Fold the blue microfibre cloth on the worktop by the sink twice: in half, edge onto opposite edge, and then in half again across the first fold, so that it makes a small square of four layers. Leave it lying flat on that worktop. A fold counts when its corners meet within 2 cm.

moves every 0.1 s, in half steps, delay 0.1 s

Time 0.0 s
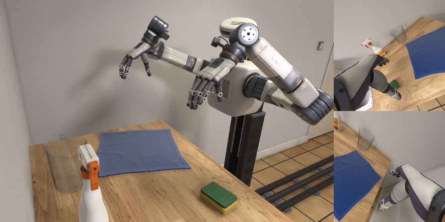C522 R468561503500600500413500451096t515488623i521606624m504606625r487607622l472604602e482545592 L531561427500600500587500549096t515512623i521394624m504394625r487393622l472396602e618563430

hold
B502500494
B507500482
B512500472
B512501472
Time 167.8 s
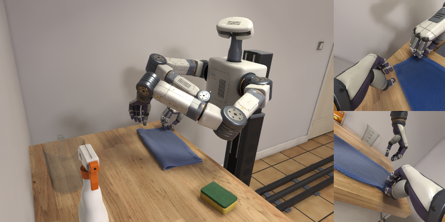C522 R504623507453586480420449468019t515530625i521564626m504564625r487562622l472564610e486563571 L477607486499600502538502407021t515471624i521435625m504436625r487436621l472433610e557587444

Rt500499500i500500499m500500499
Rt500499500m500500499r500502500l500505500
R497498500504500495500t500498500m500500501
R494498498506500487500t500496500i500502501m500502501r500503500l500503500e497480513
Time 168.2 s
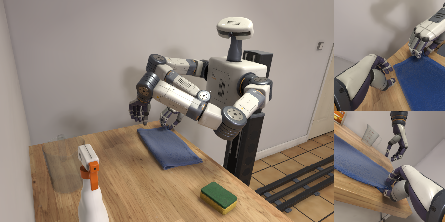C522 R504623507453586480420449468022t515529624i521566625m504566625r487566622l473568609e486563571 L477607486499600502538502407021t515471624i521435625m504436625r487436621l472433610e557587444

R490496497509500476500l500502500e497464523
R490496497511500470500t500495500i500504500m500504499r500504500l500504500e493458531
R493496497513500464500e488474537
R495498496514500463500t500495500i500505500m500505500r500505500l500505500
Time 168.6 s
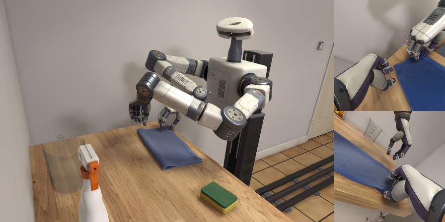C522 R503622506467593486413464465030t515524624i521569625m504569625r487570622l473572609e484556577 L477607486499600502538502407021t515471624i521435625m504436625r487436621l472433610e557587444

R500502500516500461500i500505500m500504500r500504500l500504500
R509504505516500461500t500501500i501500500m500500501r500499500l500499500
R534504515513500467500t500502500i500498500m500498500r500498500l500498500
R562498524509500476500t500501500i500499500m500499500r500496500l500496500
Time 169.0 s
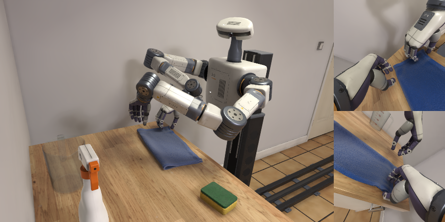C522 R504623507492600497408491463036t515522624i521572625m504572626r487572622l472574609e482558582 L477607486499600502538502407021t515471624i521435625m504436625r487436621l472433610e557587444

R574480529502500494500t500506499i500498499m500499499r500495500l500495500
R568458527497500510500t500501500i500499500m500499500r501500500l500500501
R536428516495500516500r500502500l500502500
R499408507496500512500e519418518
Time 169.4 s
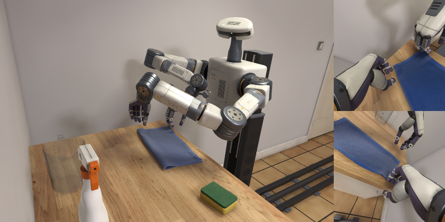C522 R517618512494600497408493462030t515525624i521570625m504570625r488569622l472571610e484553578 L477607486499600502538502407021t515471624i521435625m504436625r487436621l472433610e557587444

R460398501499500502500e509418553 L502500501
R438402501502502494500 L503500505r500499500
R422408504504502488500 L505500507498502499500
R418414506504502488500 L505502507m500499500l501499500
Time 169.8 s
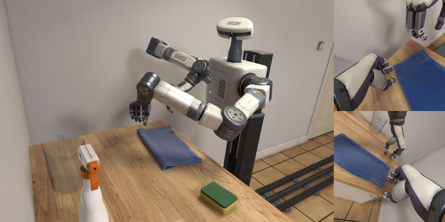C522 R510599513493600497407493463031t515524624i521570625m504570625r487571622l472573609e485541590 L478607487499600502538502407021t515471624i521435625m504436625r487435621l472433610e557587444

R417414510503502490500 L507502508
R422412514503504493500 L512500514497502500500t500502500i500498500m500498500r500498500l500498500
R431408519501504496500 L526500528496504499500m500498500
R440406521501506498500 L540500543494506498500t500504500i500496500m500496500r500496500l500496500
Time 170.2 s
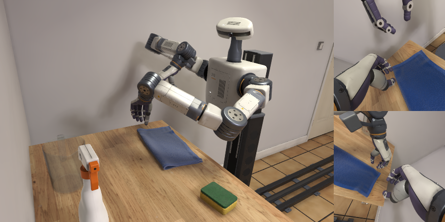C522 R494582515500600500406500465031t515524624i521570625m504570625r487571622l472573609e484537601 L479607489500600500536500407023t515472624i521435625m504434625r487434621l473432610e558587443

R453416524500506500500 L553502558493508497500
R462428521500508500500 L558500565493510497500t500504500i500497500m500497500r500497500l500497499e508496493
R473448517 L553500558493508497500
R483466512500504500500 L537500540494506498500l500499500
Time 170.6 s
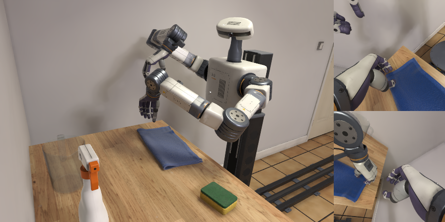C522 R485565519501600500405501469031t515524624i521570625m504570625r487571622l472573609e485533606 L490607501502600495531494405031t515476624i521431625m504430625r487430621l472428609e559587442

R492484507 L519500521
hold
L500500500
R500500500
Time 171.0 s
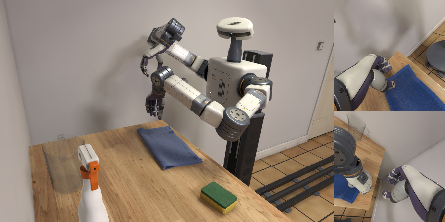C522 R484563520501600500405501470031t515524624i521570625m504570625r487571622l472573609e486532607 L493607503502600493529493405032t515477624i521430625m504430625r487430621l472427609e559587442

hold
L502510504500496500500
L504528508500490500500
L507552511500486500500
L507572511500486500500
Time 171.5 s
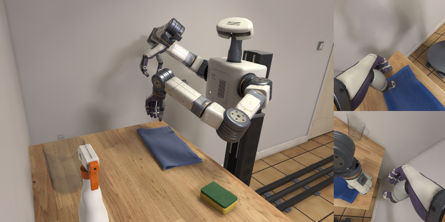C522 R484563520501600500405501470031t515524624i521570625m504570625r487571622l472573609e486532607 L493612505502600493534493406032t515477624i521430625m504430625r487430621l472427609e561590442

L505574509500488500500
L503560505
L500542503
L500530500
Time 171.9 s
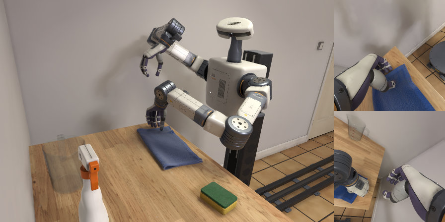C522 R484563520501600500405501470031t515524624i521570625m504570625r487571622l472573609e486532607 L494624506503600493539493408032t515477624i521430625m504430625r487430621l472427609e564596441

L500520500
hold
Li499499500
Lt500499501
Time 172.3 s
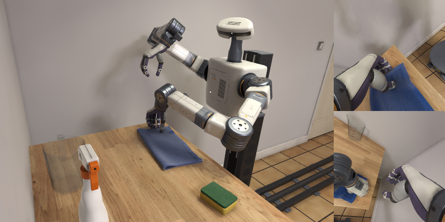C522 R484563520501600500405501470031t515524624i521570625m504570625r487571622l472573609e486532607 L494625506502600493539493408032t515477624i521430625m504430625r487430621l472427609e564596441

Li499499501
Lt501497500i500500501r500505500l500506500
L501510496t501490498i500504499m500503499r500506500
L501510493t502484496i500508498m500505499r500506500l500506500
L502510491t502483496i500509498m500505499
L503508493m500504500
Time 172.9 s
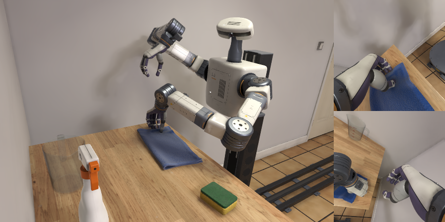C522 R484563520501600500405501470031t515524624i521570625m504570625r487571622l472573609e486532607 L494626505503600493539493408019t515469623i521436624m504434624r487436621l472434609e565597441

L502508494t501492498i500504499m500503500r500502500l500502500
L502508494t501493499i500504500m500503500r500503500l500503500
L503508493i500505499m500503499
L503508493t501493498m500503499r500503500l500503500
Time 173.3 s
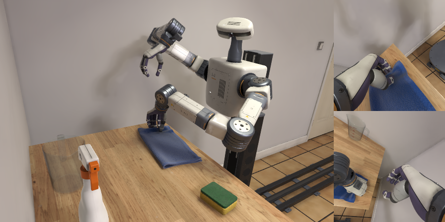C522 R484563521501600500405501470031t515524624i521570625m504570625r487571622l472573609e486532607 L495626504502600493539493408009t516461621i521438624m504437624r487439621l472437609e566597440

L503508493i500506498m500504499r500503500
L502508491t501494498l500502500
L503508493i500506499
hold
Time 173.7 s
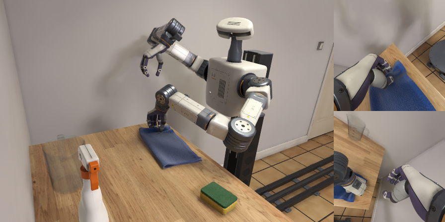C522 R484563521501600500405501470031t515524624i521570625m504570625r487571622l472573609e486532607 L495626503502600493539493408007t516460621i521439624m504438624r487441621l472439609e566597440

hold
Lt501493498i500507498m500504499r500501500l500501500
hold
L501500496
L502488494r500501500l500501500
L506468487503500500500
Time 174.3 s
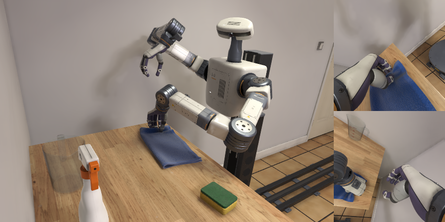C522 R484563520501600500405501470031t515524624i521570625m504570625r487571622l472573609e486532607 L496624502503600493539493408006t516461622i521439624m504439624r487442621l472441609e567596440

L509444476507500503500i499507498e518476484
L518428458515500507500r500501500e540476473
L526424439522500510500m500504499e559484468
L533430424528502510500t501492497i500507498e573494466
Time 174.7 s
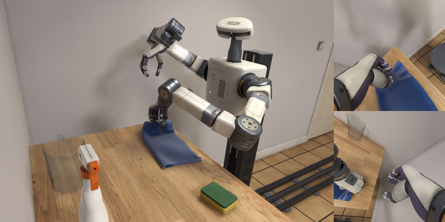C522 R484563521501600500405501470031t515524624i521570625m504570625r487571622l472573609e486532607 L499613496499600502539502408006t516460622i520440625m504440624r487443621l472441609e573593435

L536440416528502510500l500501500
L534456422524500509500r500501500
L529470431519500508500i500508498
L519482454513500506500
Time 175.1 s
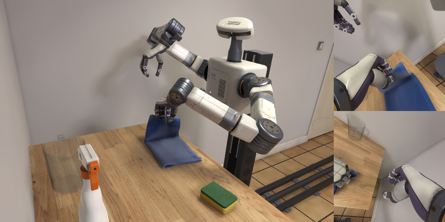C522 R484563520501600500405501470031t515524624i521570625m504570625r487571622l472573609e486532607 L506603480491598520538522410006t516460621i521439625m504440625r487444621l472442609e587593431

L509492476t501492498
Lm501504499
Lt500491497i499508497r500501500l500501500
Li499509497m500505499
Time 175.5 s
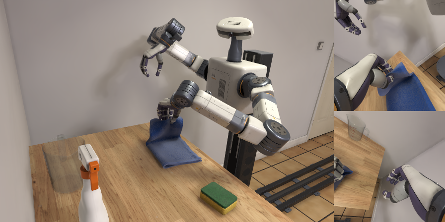C522 R484563520501600500405501470031t515524624i521570625m504570625r487571622l472573609e486532607 L506602479491597521538523410005t516460622i521439625m504440625r487444621l472442609e589593430

Lt500491497
Lm500505498r500501500
Ll500501500
L500500500t501490497i500510497r500501500
hold
L503500497503500500500m500505498
L508500481507502503500r500501500
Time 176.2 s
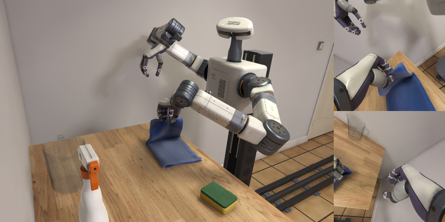C522 R484563520501600500405501470031t515524624i521570625m504570625r487571622l472573609e486532607 L506602479491597522538523410005t516460622i521440626m504440625r487446622l472444609e589593430

L517502460513502506500m500506498
L529504436524504509500l501501500
L536504416530504511500
L541512405531504512500t501489497e561512495
